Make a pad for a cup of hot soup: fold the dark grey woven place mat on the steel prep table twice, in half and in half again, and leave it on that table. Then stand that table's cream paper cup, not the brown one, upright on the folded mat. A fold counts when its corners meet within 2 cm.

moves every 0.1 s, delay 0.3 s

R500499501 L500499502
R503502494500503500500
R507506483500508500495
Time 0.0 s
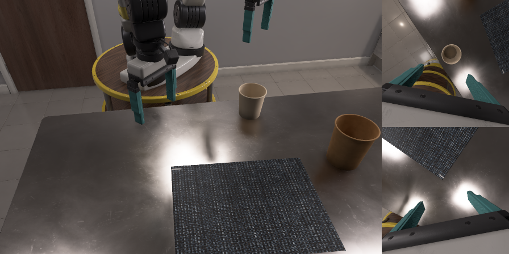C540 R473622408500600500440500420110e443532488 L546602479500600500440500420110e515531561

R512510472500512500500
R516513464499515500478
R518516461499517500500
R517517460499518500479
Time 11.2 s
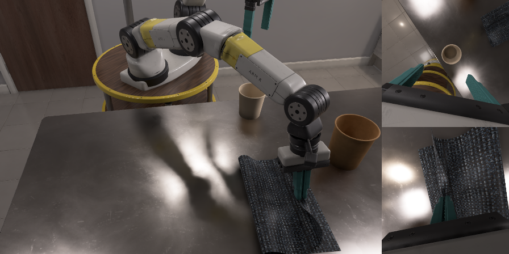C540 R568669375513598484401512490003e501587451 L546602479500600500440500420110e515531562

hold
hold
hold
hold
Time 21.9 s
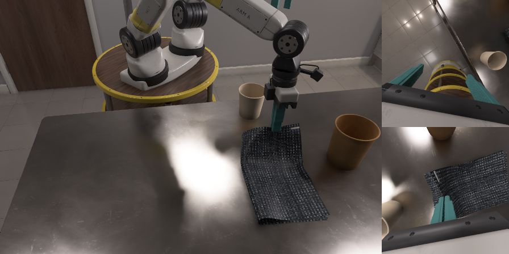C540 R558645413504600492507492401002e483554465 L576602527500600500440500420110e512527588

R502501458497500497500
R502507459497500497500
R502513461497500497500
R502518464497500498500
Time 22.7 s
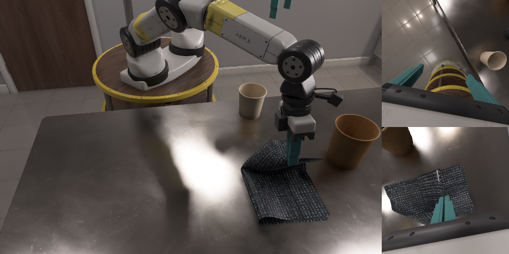C540 R560650379511598486506485401002e490576451 L576602527500600500440500420110e512527588

R500509495
hold
R499498502499500499500
hold
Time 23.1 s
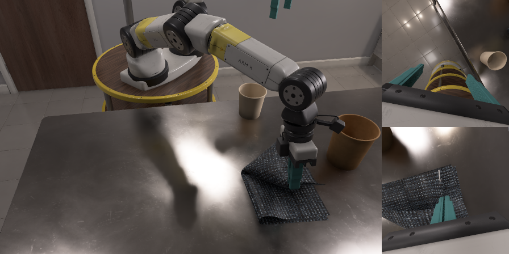C540 R561658373511598486506485401002e493585447 L576602527500600500440500420110e512527588

R499499501
hold
hold
hold
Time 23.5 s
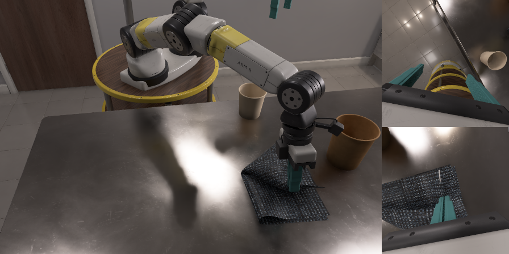C540 R561658373512598485506484401002e493583447 L576602527500600500440500420110e512527588

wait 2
R499492506
R499485511
R499479519501500501500
R498477526503500503500
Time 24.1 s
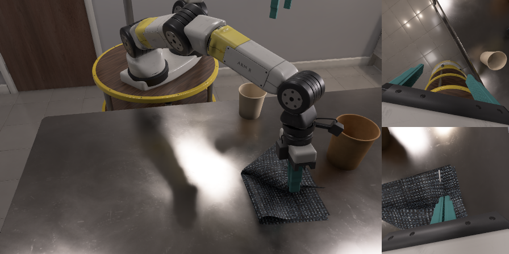C540 R561656374512598485506484401002e492582448 L576602527500600500440500420110e512527588

R498479534504499503500
R496483539505499504500
R496489542505500504500
R496495543505500504500e495485509
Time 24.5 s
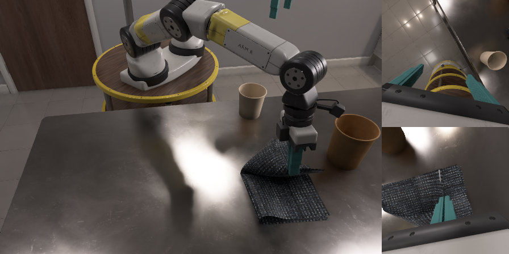C540 R560648384509599488507488401002e490573452 L576602527500600500440500420110e512527588

R495501542506499504500e495488508
R495507541506499504500e498489508
R497514539
R497520536502500502500
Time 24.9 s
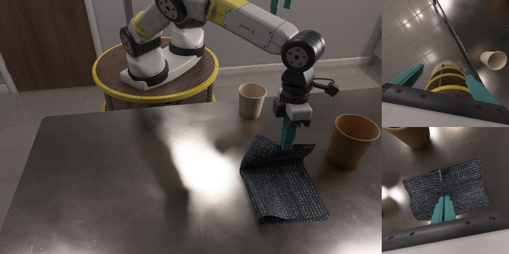C540 R558646402503600496508496400002e487564458 L576602527500600500440500420110e512527588

R497524529
R498525522501500500500
R498522515
R498517509
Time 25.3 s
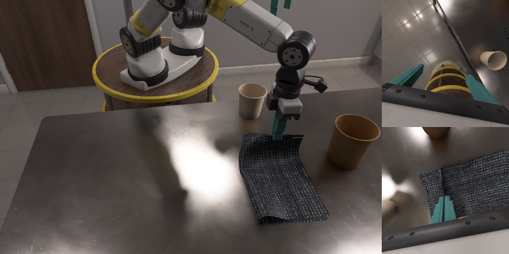C540 R557656418500600499508499400002e486559462 L576602527500600500440500420110e512527588

R498509505
R499502502
hold
hold
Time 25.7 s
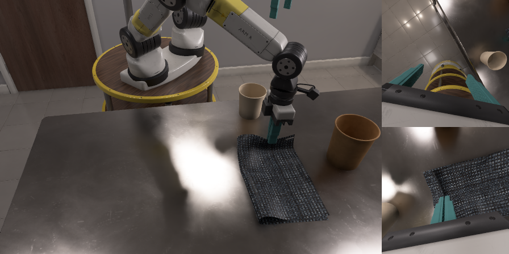C540 R557662421500600500508500400002e486559462 L576602527500600500440500420110e512527588

R499502506
R498505513
R498507517
R498509518
R499512517
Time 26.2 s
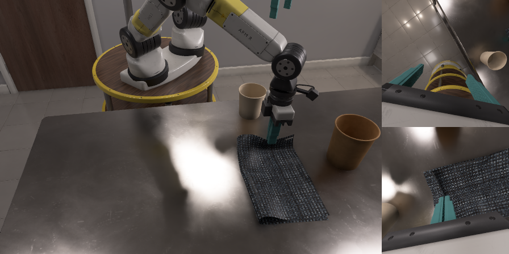C540 R557663423500600500508500400002e486558463 L576602527500600500440500420110e512527588

R499513515
R499511510
R499509506
R499505502
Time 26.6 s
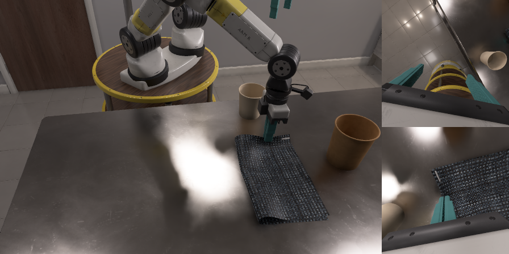C540 R556668430500600500508500400002e487557464 L576602527500600500440500420110e512527588

R499501497
R500499494
R500500493
R500500494
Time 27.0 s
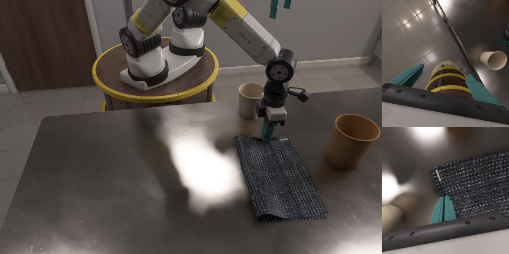C540 R556671432500600500508500400002e487558464 L576602527500600500440500420110e512527588

R499499495
R499499497
hold
hold
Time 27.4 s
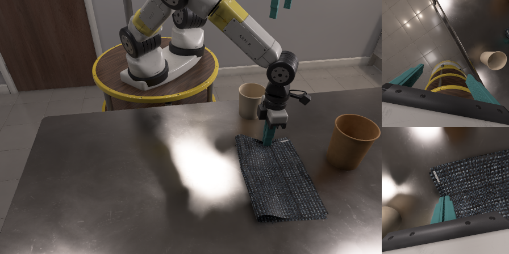C540 R556672429500600500508500400002e488559463 L576602527500600500440500420110e512527588

hold
R499499503
R499498506
R499498508
R499498509
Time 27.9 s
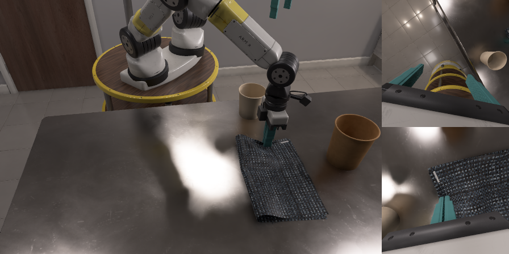C540 R556672428500600500508500400002e488559463 L576602527500600500440500420110e512527588

R499498507
R499499506500501500524
hold
hold
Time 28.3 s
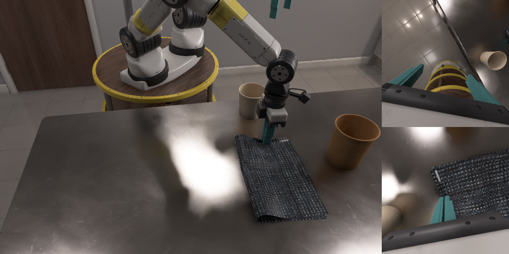C540 R556671431500600500508500400002e487558464 L576602527500600500440500420110e512527588

hold
hold
hold
R499497501
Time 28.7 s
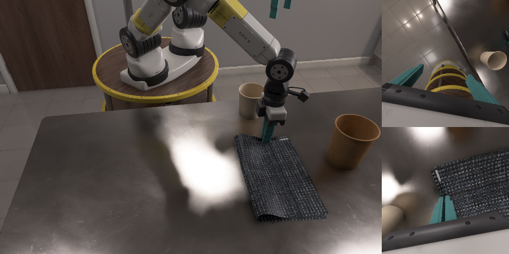C540 R556671432500600500508500400024e487557464 L576602527500600500440500420110e512527588

R499489501
R499481501
R500478499500505500500
R501480498500510500500
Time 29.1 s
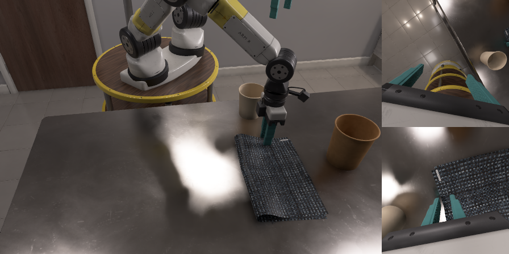C540 R556670432500600500508500400026e487556465 L576602527500600500440500420110e512527588

R503484495500514500500
R504488491500517500500
R505491488500518500500
R505493488500517500503
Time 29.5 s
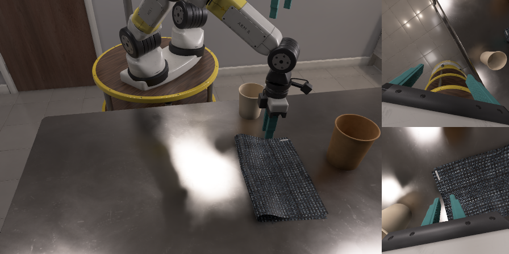C540 R557661431500600500497500400026e486554467 L576602527500600500440500420110e512527588

R506494488500517499500
R506495488500517499505
R505497486500517500500
R506497487500517500500
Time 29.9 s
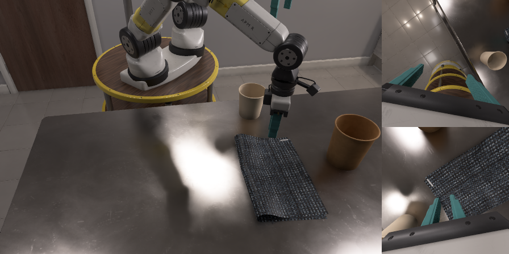C540 R559658426500600500471500404026e489556467 L576602527500600500440500420110e512527588

R506498487500518500500
R506498487500518500504
R506499486500517500500
R506500487500517500500
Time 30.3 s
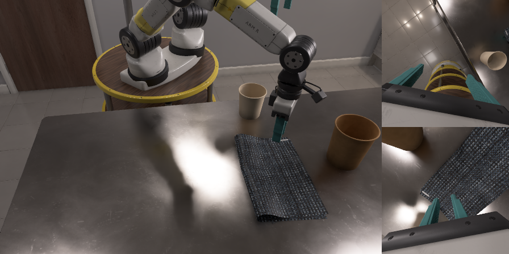C540 R563657419500600500444500417031e493560466 L576602527500600500440500420110e512527588

R506501487499517500500
R506502487499517500505
R506503487500517500500
R506503487500517499500
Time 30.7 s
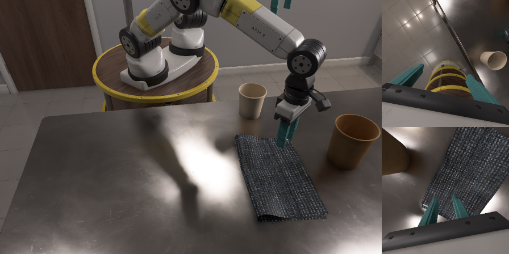C540 R565657414500600501426500433035e497565464 L576602527500600500440500420110e512527588

R505505487500517500500
R505506488500517500500
R505507489499518500500
R505508490499518500500
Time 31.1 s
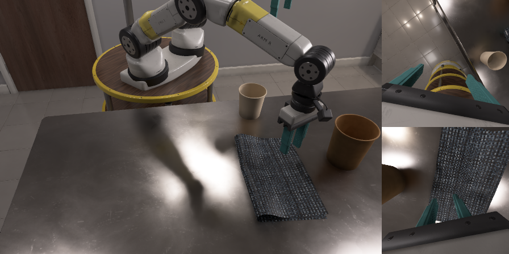C540 R568658407500600500411500454040e502572462 L576602527500600500440500420110e512527588

R504511492500517500500
R503512493500516499500
R502513495499510499500
R501514497500504500500
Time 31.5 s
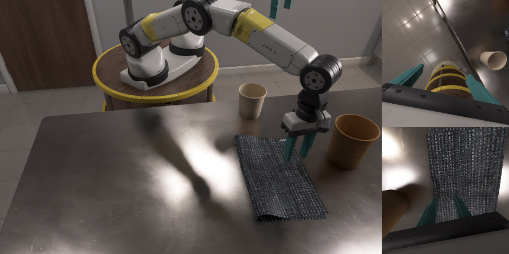C540 R571662402500600500402500480040e506579460 L576602527500600500440500420110e512527588

R500509499
hold
hold
hold
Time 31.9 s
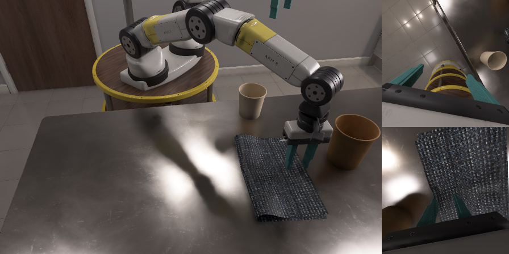C540 R572668400500600501400500492040e508584459 L576602527500600500440500420110e512527588

hold
R499501502
R499504502499499500500
R499505501
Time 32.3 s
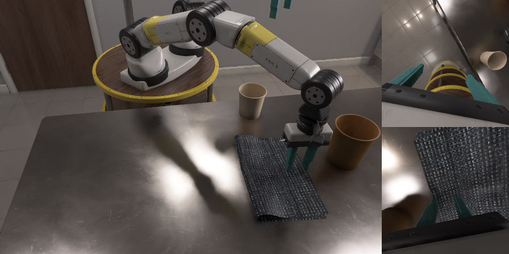C540 R572668400500600501400500492040e508584459 L576602527500600500440500420110e512527588

R499505501
R499505501
R499505501
R499505501
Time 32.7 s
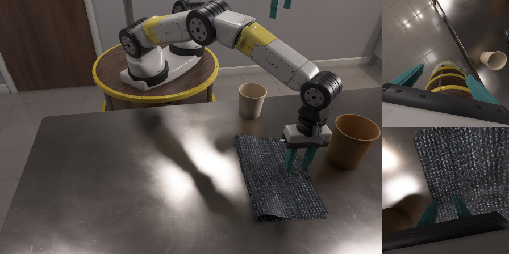C540 R572671400500600500400500491040e508584459 L576602527500600500440500420110e512527588

R499499501
hold
hold
hold
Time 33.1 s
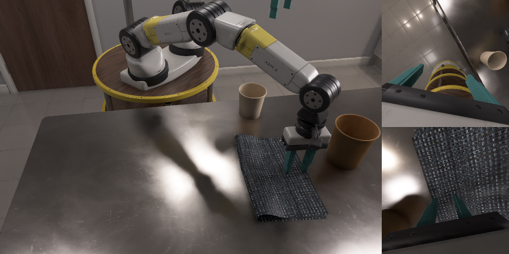C540 R572672400500600500400500491040e508584459 L576602527500600500440500420110e512527588

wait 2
R499499501500500500496
R499500502
R499502502500500499490
R499504502
R498504501500500500490
R498504501500500500495
